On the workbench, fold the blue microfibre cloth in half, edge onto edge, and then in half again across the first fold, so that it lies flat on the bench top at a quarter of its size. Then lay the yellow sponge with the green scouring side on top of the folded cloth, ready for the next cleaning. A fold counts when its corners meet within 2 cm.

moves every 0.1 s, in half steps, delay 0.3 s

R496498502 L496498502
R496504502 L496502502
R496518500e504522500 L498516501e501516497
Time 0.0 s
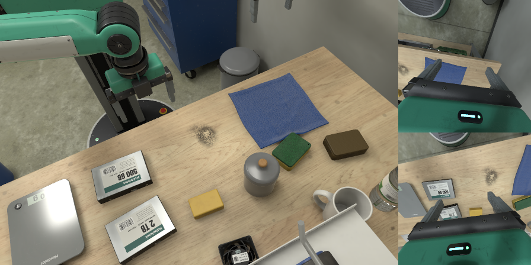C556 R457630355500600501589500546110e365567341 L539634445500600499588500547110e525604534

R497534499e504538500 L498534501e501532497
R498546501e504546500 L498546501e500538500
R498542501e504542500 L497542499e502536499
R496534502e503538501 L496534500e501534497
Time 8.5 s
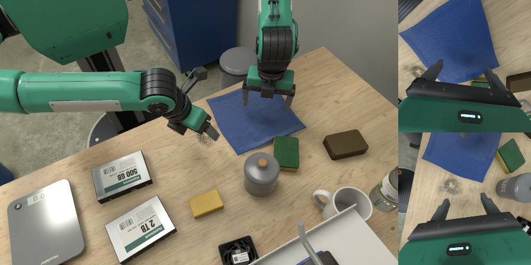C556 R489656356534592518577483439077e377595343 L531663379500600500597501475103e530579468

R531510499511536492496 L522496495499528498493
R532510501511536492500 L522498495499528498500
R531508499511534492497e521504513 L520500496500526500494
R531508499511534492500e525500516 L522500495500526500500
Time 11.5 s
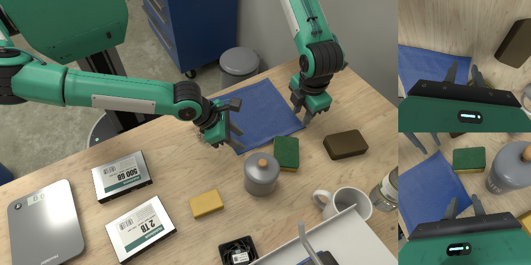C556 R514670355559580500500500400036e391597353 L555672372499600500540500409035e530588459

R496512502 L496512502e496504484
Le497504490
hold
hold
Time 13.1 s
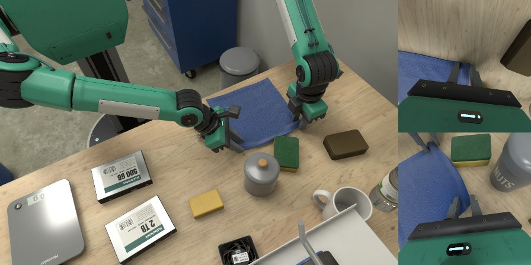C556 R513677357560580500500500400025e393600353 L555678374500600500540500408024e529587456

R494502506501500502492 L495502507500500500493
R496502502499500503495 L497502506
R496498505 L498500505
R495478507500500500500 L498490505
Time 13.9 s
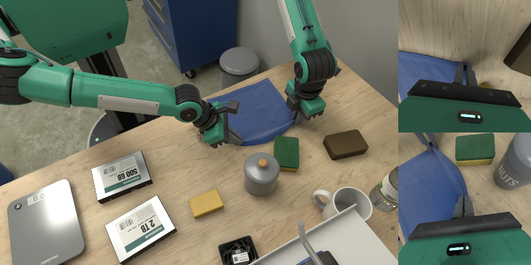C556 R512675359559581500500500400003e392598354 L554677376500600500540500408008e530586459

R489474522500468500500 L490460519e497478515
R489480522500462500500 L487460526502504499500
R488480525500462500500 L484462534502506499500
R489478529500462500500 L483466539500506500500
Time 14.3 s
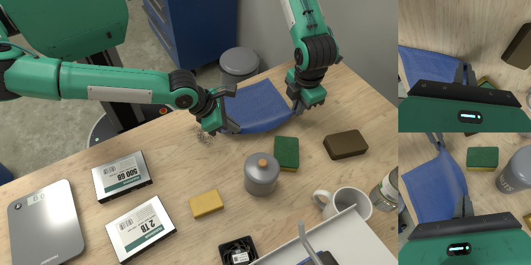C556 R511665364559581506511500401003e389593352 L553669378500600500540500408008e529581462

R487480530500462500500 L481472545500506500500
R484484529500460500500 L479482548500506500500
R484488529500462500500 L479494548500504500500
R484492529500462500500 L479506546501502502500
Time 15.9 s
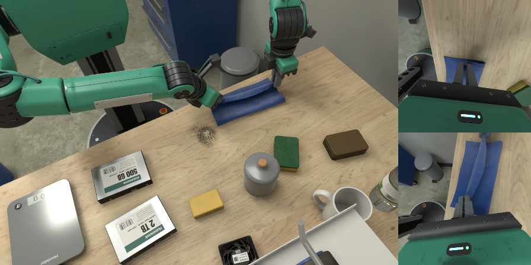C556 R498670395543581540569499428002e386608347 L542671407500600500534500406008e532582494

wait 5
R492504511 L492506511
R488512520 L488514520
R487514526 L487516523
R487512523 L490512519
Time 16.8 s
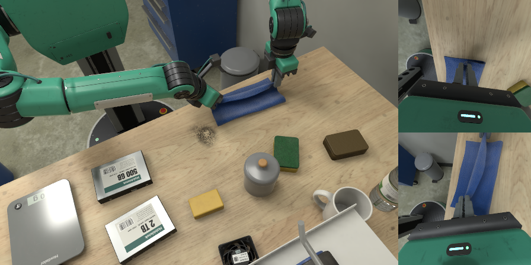C556 R498670395543581541569500428002e386608347 L542671407500600500534500406008e532582494

R490508515501498502500 L492506514500502500500
R493504508501500502513 L494502510500502500508
R494498510500500500500 L494496510
R491492516500500500528 L491492516500500500520
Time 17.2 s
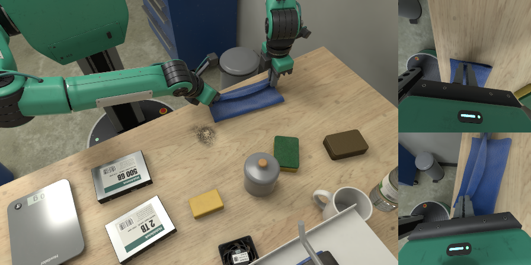C556 R496673400543581541569500428002e386608347 L540674412500600500534500406008e532584498

R490488524 L489490522
R488488527499500498509 L488488527500500500509
R484488529 L482486530
R477484529500500500500 L477484529
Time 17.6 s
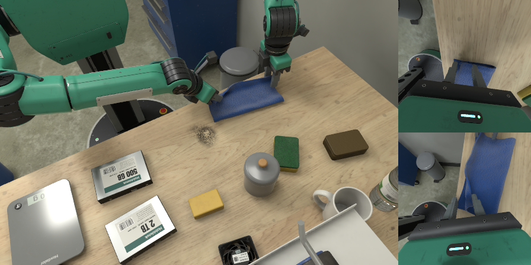C556 R495673402542581541569501428035e386607347 L539674414500600500533500406035e532586501

R470476521 L473476522
R467470511 L467470511500496500500
R467472498 L466474496500484500500
R468478483 L468480483500472500500
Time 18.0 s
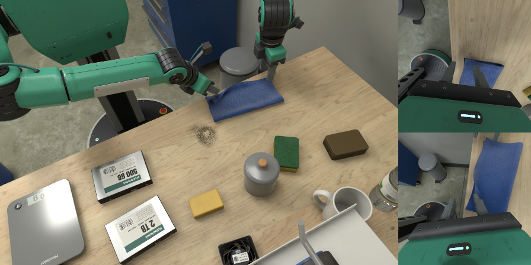C556 R491670408543581540569500428044e386603348 L536671420500600500533500406044e532589509

R465478474 L469484476502466499500
R460474469 L469484473500464500500
R456472469 L469484476500464500500
R454474470 L468484479500464500500
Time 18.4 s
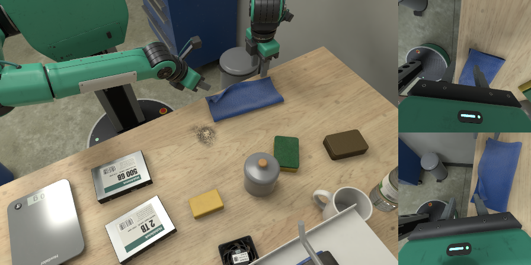C556 R485665406543581540569500427044e381598345 L529666419500600500547500412044e531587509

R455474468e454488479 L470484478499464498500
R454474466e453490480 L469484476499464498500
R454476466e451494481 L469488476500466500500
R454478466e448500481 L469490476498464501500
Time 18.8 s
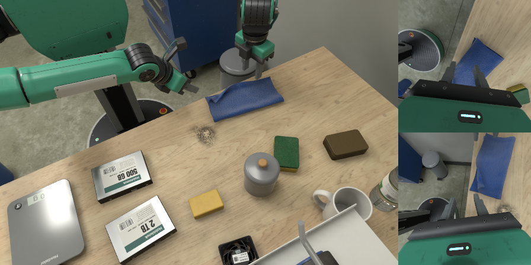C556 R476659399543581540569500428044e371596339 L523663413500600500569500427044e530580502

R454478466e449500482 L471492477498464501500
R452480467e450500484 L471492477500464500504
R451482465e449498487 L469494476500464500500
R453482464 L469498476500464500504
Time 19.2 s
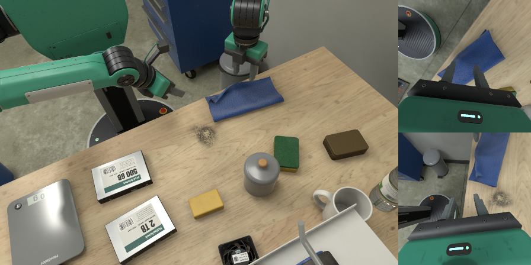C556 R467654392543581540569500428044e359593335 L517661408500600500586500448044e528574495

R453484464 L470500478500466500500
R451484465 L469500476499466498504
R451484465 L469504476499464498500
R452484467 L469506476498464501504
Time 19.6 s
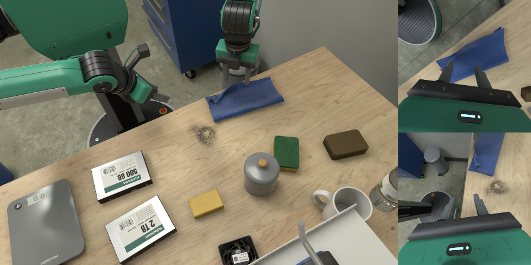C556 R457651384543581540569500428044e347592332 L511661403500600501596500473052e526568487

R454484466 L470506478498464501500
R454484466 L470506478500464500504
R458486469 L469506476500466500500e495500457
R462488473 L469506476498466501504e504516466
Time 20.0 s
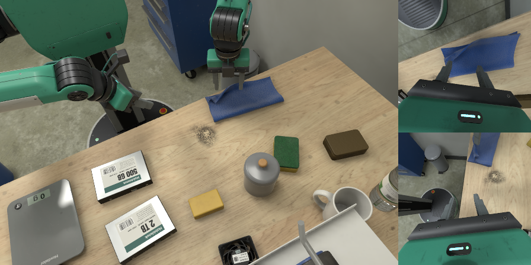C556 R447648376543581540569500428044e335593330 L504663397500600500600500500060e524564478

R474492482 L472508479500466500500e508522468
R483494489 L476508481499470498500e506522469
R491496496 L484504488499482498500e504514482
Le502508492
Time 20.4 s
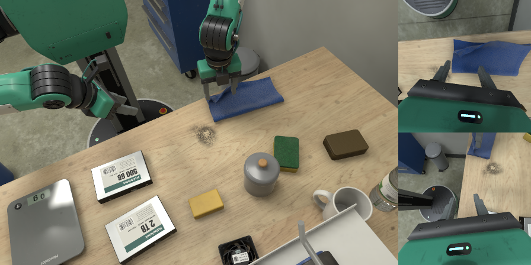C556 R438645369543581541569500428044e325594329 L498664392500600500597500526068e522563471

hold
L497498504498500501500
hold
L498498501
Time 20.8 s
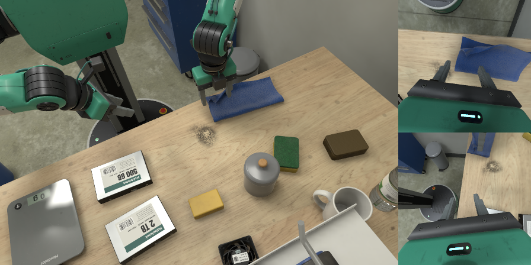C556 R437645368543581541569500428044e322594330 L495665390501600500593499537068e523566467

hold
L500498500
L500498500
hold
hold
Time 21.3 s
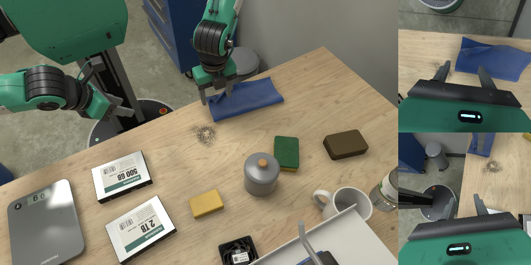C556 R437645368543581541569500428044e322594330 L495665390500600500593500537068e523566467

R498500501 L519506510500500500460
L540516519500500500460
R501498502 L545526523500500500460
L535532522500500500468
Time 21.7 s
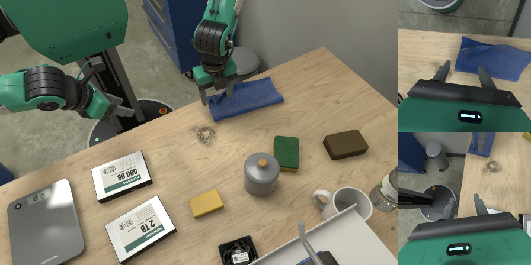C556 R437645368543581541569500428044e322594330 L496666390500600500593500537065e523566467

L515534519
L494532519
L481518524
L474504532
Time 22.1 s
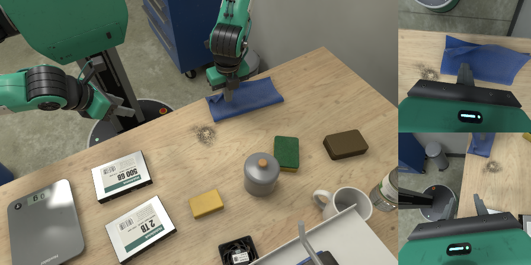C556 R438645368543581541569500428044e322594330 L505672394500600500593500537000e526570472

R496498502 L471498534
L466498530
L460498518
L456496508
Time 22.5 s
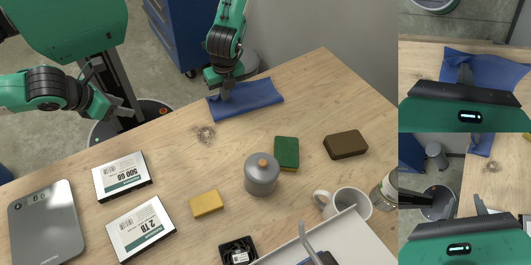C556 R438645368543581541569500428044e322594330 L501676400500600500593500537000e527572474

L458490503
L462480501
L471464498
L487454489500500500540
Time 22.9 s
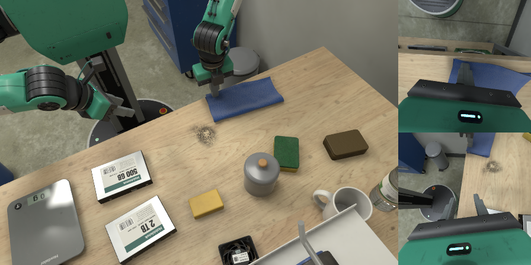C556 R437645368543581541569500428044e322595330 L493675403500600500593500537000e526570474

L509460467500500500540
L528474448500500500540
L534488445500500500538
L529494452500500500500
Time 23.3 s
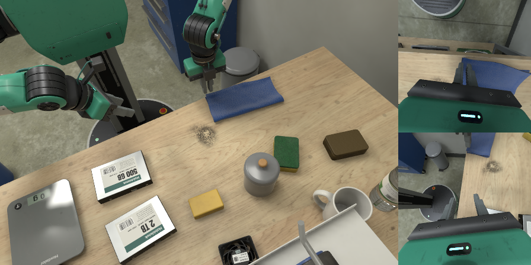C556 R437645368543581541569500428044e322595330 L489668401500600500593500537019e524566473

L515496473
hold
hold
hold
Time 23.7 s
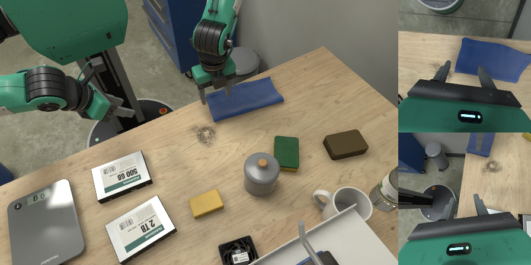C556 R437645368543581541569500428044e322595330 L495666390500600500593500537068e523566468

L498498501
hold
L493508504500502500483
L486524512500506500500
L484538513500506500478
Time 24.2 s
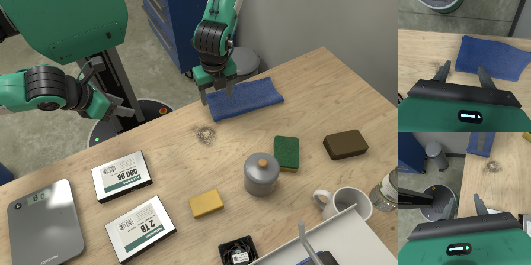C556 R437645368543581541569500428044e322594330 L496665390500600500593500537068e523566467

L490542510500504500500
L494540506
L496538505
L496526502
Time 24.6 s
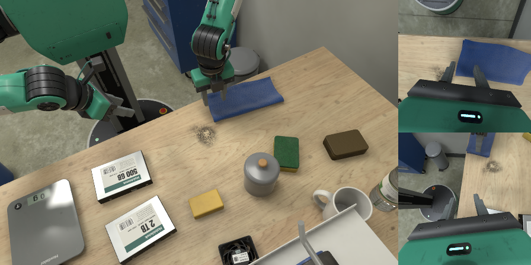C556 R437645368543581541569500428044e322595330 L494670391500600500594500534046e523567465

L499512503
L502506504
L505506504
L510506506501500502487
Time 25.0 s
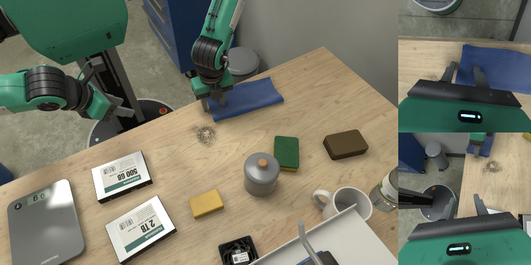C556 R437645368543581541569500428044e322594330 L493678392500600500594500534046e524569462

L514506508
L511506508501500502482
L511506508
L508506507498500501491
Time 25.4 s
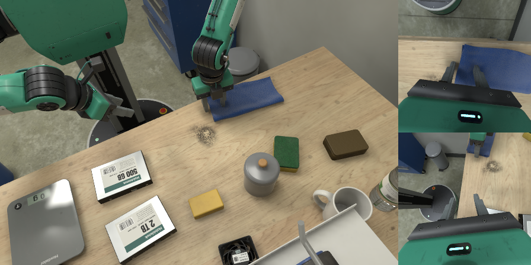C556 R437645368543581541569500428044e322595330 L494678392501600500594499533035e524570462

L508506507498500501491
L503506505501500502495
L502506504503500501495
L505494504500500500500
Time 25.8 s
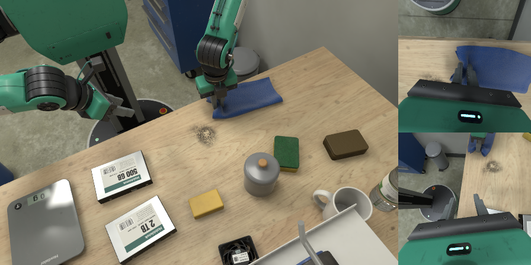C556 R437645368543581541569500428044e322595330 L497678393501600500594500533010e525570465

L508470507
L516446509
L526432511e504492545
L541434516e507496553
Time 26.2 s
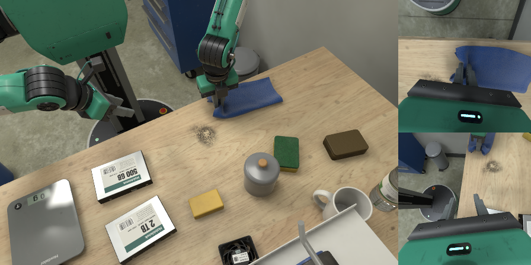C556 R437645368543581541569500428044e322595330 L497677393500600500594500533008e525570466

L558444523e508504555
L569460526e511514553
L575482529
L574506528
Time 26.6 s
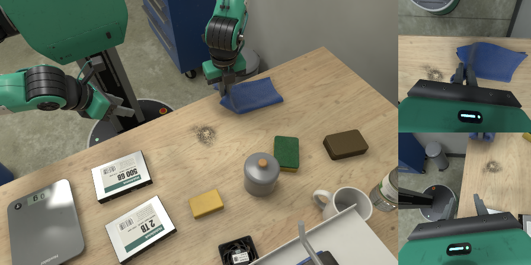C556 R437645368543581541569500428044e322594330 L503665395500600500594500533008e526568476

L569526526
L559534525
L548532521
L533522514
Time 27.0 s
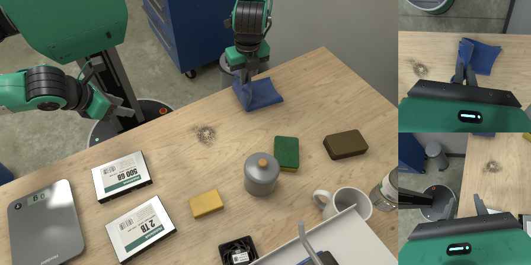C556 R437645368543581541569500428044e322594330 L519661401499600500594501533008e529573488

L513510507
hold
hold
hold
